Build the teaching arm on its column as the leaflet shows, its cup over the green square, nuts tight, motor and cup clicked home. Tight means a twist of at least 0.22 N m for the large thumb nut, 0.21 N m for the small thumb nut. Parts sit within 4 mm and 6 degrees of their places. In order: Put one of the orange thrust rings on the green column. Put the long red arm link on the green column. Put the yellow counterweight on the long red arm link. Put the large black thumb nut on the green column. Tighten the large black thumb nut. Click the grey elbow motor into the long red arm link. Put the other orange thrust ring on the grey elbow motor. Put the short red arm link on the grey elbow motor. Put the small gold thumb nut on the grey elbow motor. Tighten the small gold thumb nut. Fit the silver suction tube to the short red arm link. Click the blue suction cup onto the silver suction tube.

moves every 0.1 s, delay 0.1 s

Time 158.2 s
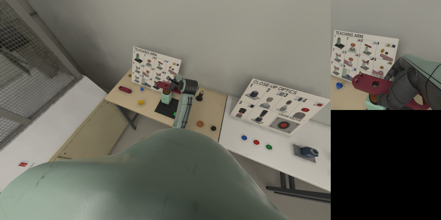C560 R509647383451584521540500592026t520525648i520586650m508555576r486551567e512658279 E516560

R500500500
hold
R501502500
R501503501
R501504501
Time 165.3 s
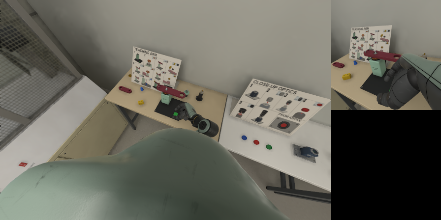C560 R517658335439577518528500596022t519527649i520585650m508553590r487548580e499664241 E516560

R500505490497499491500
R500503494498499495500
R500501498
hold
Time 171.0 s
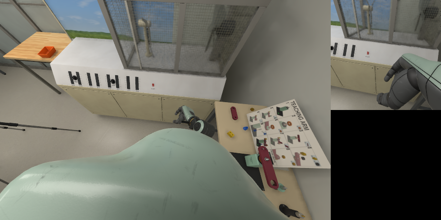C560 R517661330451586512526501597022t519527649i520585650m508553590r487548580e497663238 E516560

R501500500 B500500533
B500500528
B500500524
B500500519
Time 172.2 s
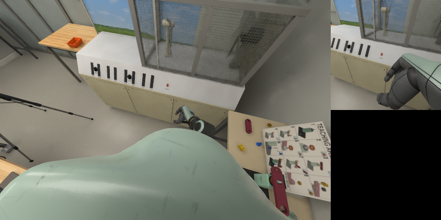C560 R518661330451586513526500597022t519527649i520585650m508553590r487548580e497663240 E516560

B540500500
B545500500
B550500500
B554500500
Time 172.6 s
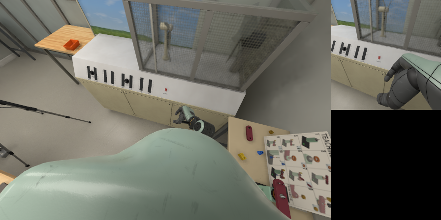C560 R517661330451586513526501597022t519527649i520585650m508553590r487548580e497663239 E516560

B558500500
B560500500
B561500500
B562500500
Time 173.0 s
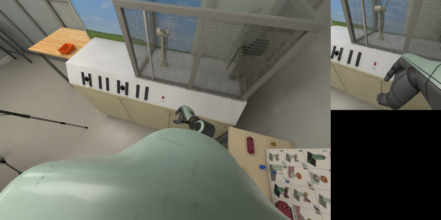C560 R517661330451586512526501597022t519527649i520585650m508553590r487548580e497663238 E516560

B562500500
B560500500
B557500500
B554500500
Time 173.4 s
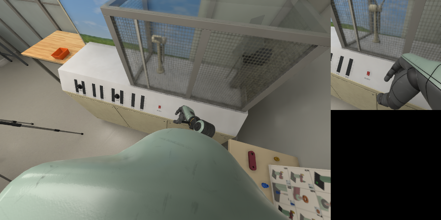C560 R517661330450586512526501597022t519527649i520585650m508553590r487548580e497663238 E516560

B549500500
B543500500
B537500500
R500499498 B531500500
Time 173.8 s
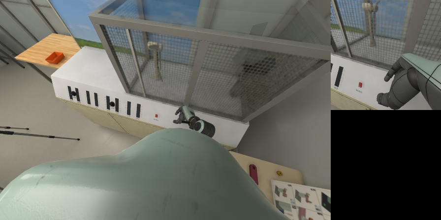C560 R517661329450586512526501597022t519527649i520585650m508553590r487548580e497663238 E516560

B524500500
B517500500
B509500500
B502500498
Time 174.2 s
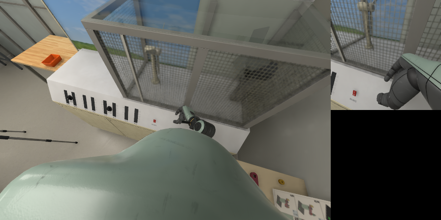C560 R517661329450586512526501597022t519527649i520585650m508553590r487548580e497663238 E516560

B499500495
B500500489
B500500483
B500500478
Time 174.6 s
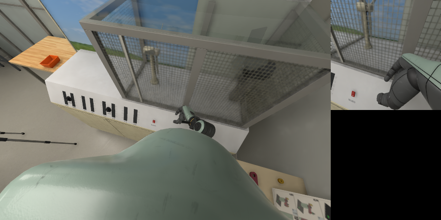C560 R518661330451586513526501597022t519527649i520585650m508553590r487548580e497663239 E516560

B500500473
B500500467
R501500499 B500500462
B500500458
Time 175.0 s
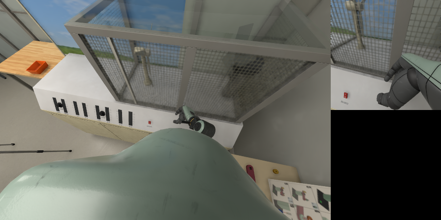C560 R518661330450586512526501597022t519527649i520585650m508553590r487548580e497663238 E516560

B500500454
B500500450
B500500446
B500500443
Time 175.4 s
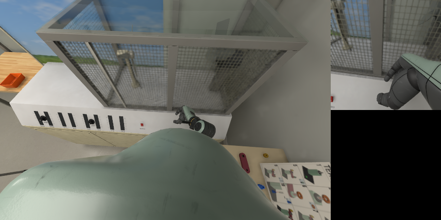C560 R518661330450586512526501597022t519527649i520585650m508553590r487548580e497663238 E516560

B500500440
B500500437
B500500435
B500500433
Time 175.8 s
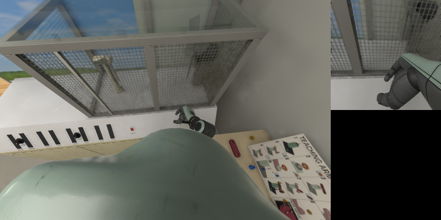C560 R518661330450586512526501597022t519527649i520585650m508553590r487548580e497663239 E516560

B500500432
B500500432
B500500432
B500500431
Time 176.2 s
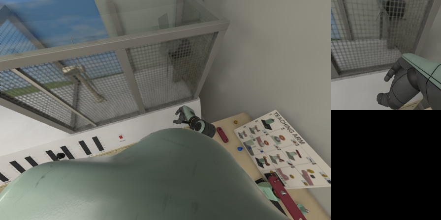C560 R518661330450586512526501597022t519527649i520585650m508553590r487548580e497663239 E516560

B500500432
B500500433
B500500435
B500500437
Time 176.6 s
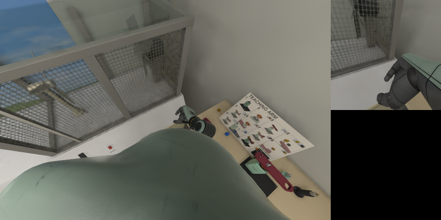C560 R518661330450586512526501597022t519527649i520585650m508553590r487548580e497663239 E516560

B500500439
B500500442
B500500446
B500500449
